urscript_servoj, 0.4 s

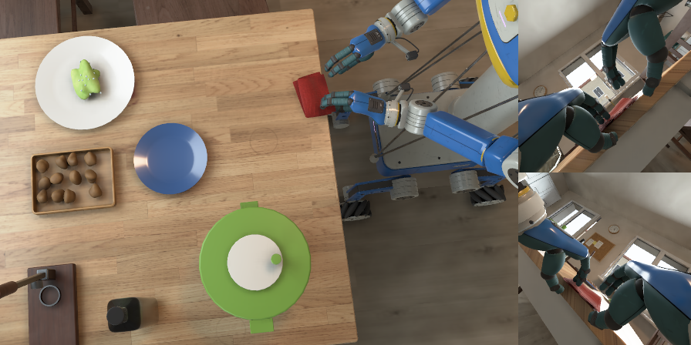R joints -25 12 -30 82 -1 32 0, 364 -61 778, 70 32 -64, 58 28 77, 44, tips 15 17 124, 21 76 126, 4 76 125. L joints -8 13 -56 67 56 50 -40, 387 20 750, 75 -19 -63, -61 15 -77, 28, tips 16 -29 123, 21 -71 125, 4 -73 125. Torso joints 750. Base. Camera 620 470 2160, -2 -21 -98, -99 11 0
servoj([-0.4303, 0.2030, -0.5156, 1.4243, -0.0203, 0.5621, -0.0060]) # right
rq_move(138) # right
set_thumb([0.015, 0.017, 0.124]) # right
set_index([0.021, 0.076, 0.126]) # right
set_middle([0.004, 0.076, 0.125]) # right
servoj([-0.1391, 0.2333, -0.9698, 1.1774, 0.9843, 0.8807, -0.7000]) # left
rq_move(180) # left
set_thumb([0.016, -0.029, 0.123]) # left
set_index([0.021, -0.071, 0.125]) # left
set_middle([0.004, -0.073, 0.125]) # left
set_torso([0.750])
set_base([0.000, 0.000, 0.0000])

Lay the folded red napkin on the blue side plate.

servoj([-0.4307, 0.2040, -0.5155, 1.4263, -0.0201, 0.5604, -0.0052]) # right
rq_move(139) # right
set_thumb([0.016, 0.017, 0.125]) # right
set_middle([0.004, 0.076, 0.126]) # right
servoj([-0.1423, 0.2348, -0.9620, 1.1947, 0.9926, 0.8608, -0.7148]) # left
rq_move(190) # left
set_thumb([0.015, -0.030, 0.124]) # left
set_index([0.021, -0.072, 0.125]) # left
set_middle([0.004, -0.066, 0.125]) # left
